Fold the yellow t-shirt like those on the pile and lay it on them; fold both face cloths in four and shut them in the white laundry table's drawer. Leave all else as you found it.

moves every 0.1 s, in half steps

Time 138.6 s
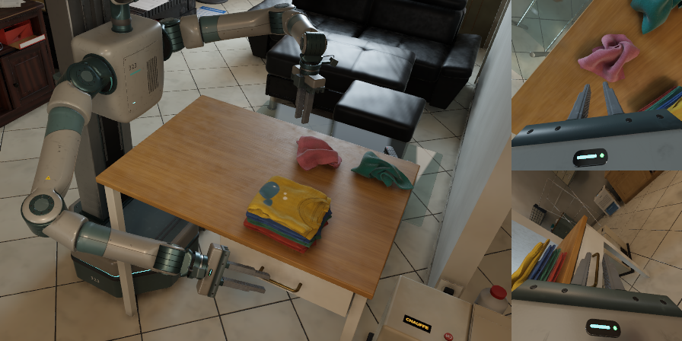C538 R522752447595531501474581448028e376715467 L551709590500600497550497413032e533653675

R511526516e511536516 L506516544509462499500
R510520522e512522511 L507520539504464499500
R511514524499502498500 L507522532500468500500
R510510522 L504522524500472500500
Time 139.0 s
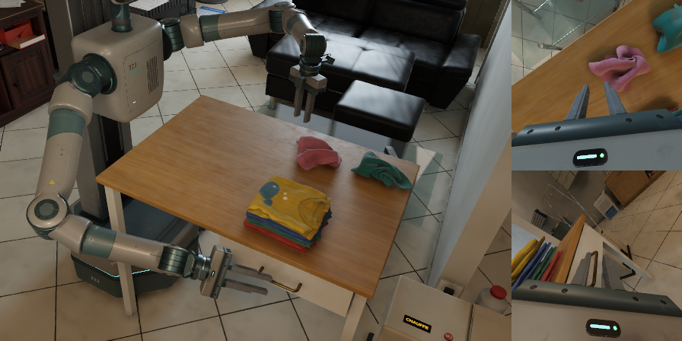C538 R524756450596529498474582449028e378719469 L552712596500600501567500425036e533653679

R508508519 L501518519500478500500
R506504515 L499512513500484500500
L498506508500490500500
R500500507
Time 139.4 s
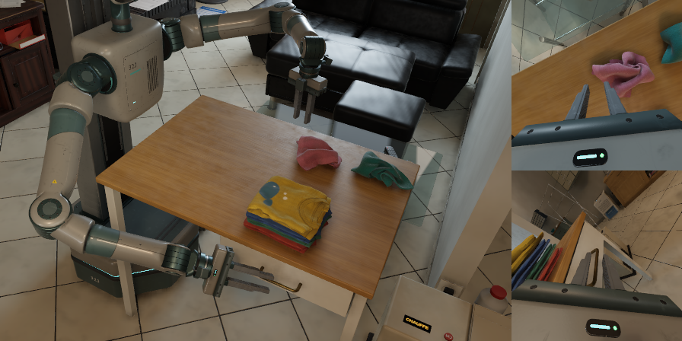C538 R525758452596529498474582449028e379718469 L553715598500600501574500433036e533654681

hold
hold
hold
R501500509
R505506514
